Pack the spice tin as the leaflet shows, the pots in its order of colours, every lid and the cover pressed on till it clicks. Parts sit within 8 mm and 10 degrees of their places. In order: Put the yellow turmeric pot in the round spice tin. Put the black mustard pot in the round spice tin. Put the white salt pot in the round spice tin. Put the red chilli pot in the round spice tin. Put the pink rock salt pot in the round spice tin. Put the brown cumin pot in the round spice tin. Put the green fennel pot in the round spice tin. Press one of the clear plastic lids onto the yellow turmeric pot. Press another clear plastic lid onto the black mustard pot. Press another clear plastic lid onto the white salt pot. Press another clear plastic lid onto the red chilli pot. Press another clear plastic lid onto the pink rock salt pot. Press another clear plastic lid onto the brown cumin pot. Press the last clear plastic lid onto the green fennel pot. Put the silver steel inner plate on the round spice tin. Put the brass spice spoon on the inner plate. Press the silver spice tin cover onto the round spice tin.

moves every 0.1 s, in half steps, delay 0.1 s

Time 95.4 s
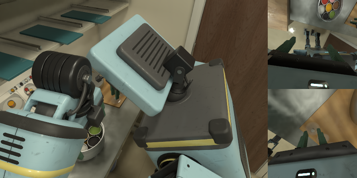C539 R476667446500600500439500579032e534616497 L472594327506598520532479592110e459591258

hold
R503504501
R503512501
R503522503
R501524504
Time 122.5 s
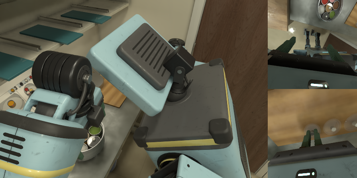C539 R489672478500600500538500593013e562618503 L472594327506598520532479592110e459591258

R501458502
R500458500e498484501
R500462500e498484501
R500472500
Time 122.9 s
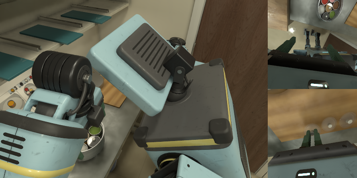C539 R489664478500600500538500593013e562616503 L473594327506598520532479592110e459591258

R500484500
R500492500
hold
hold
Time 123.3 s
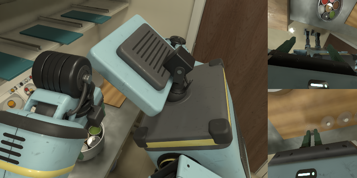C539 R489660478500600500538500593013e561614503 L472594327506598520532479592110e459591258

hold
R496496489
R491492476
R482484453
R475480437
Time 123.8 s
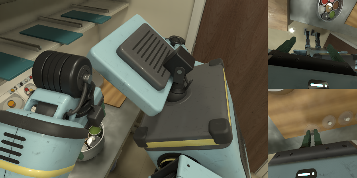C539 R488659476500600500538500593013e559614503 L473594327506598520532479592110e459591258

R473478425
R473478425e438478485
R477484436
R482488447
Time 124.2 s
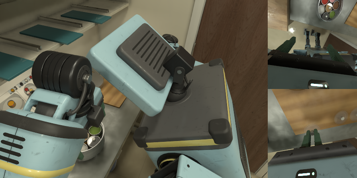C539 R482655461500600500538500593013e547611501 L472594327506598520532479592110e459591258

R482494449
R481496441
R474498422
R467496405e418480461
